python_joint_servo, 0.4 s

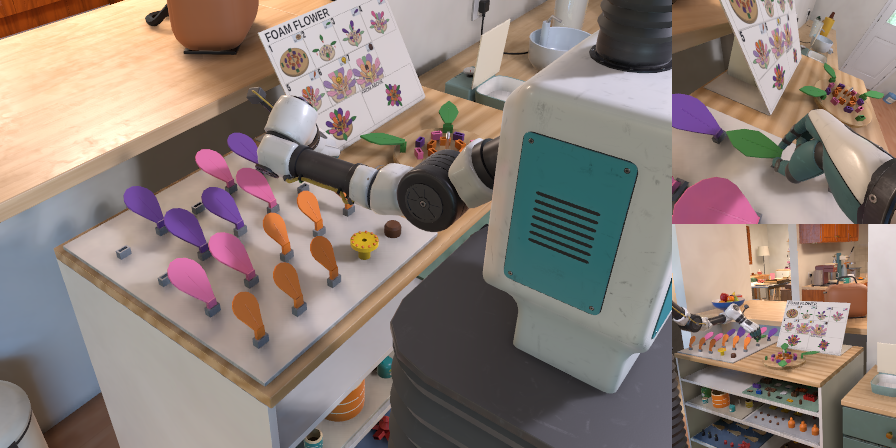R joints 41 -6 48 -44 -76 106, 636 -275 61, 34 0 -94, 0 -100 0, 6, tips 15 31 124, 16 58 125, 7 45 63, -10 42 57, -22 41 52. Torso joints 397. Base. Camera -157 564 774, 52 -62 -59, -77 -64 -2
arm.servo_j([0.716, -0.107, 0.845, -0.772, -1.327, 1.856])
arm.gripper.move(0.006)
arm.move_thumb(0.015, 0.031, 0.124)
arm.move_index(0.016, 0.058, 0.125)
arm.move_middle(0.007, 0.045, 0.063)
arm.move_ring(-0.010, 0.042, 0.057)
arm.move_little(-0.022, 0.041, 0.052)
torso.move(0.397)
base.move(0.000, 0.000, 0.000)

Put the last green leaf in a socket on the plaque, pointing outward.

arm.servo_j([0.721, -0.081, 1.018, -0.667, -1.460, 1.684])
arm.gripper.move(0.000)
arm.move_thumb(0.016, 0.038, 0.122)
arm.move_index(0.017, 0.050, 0.122)
arm.move_ring(-0.010, 0.043, 0.056)
arm.move_little(-0.021, 0.041, 0.051)
